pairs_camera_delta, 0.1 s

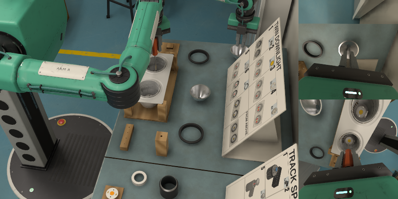R 21 -188 1412, 6 68 73, -94 29 -19, 25. L 362 -223 1503, 6 67 74, 93 23 -28, 9. Base. Camera 1868, -6 -67 -74

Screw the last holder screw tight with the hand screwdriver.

R: position x=+1 y=+2 z=+1 rotation rx=+0.1 ry=+0.1 rz=+0.0 grip=-25 | L: position x=+0 y=+0 z=+0 grip=+1 | base forward=+0 left=+0 turn_left=+0.0
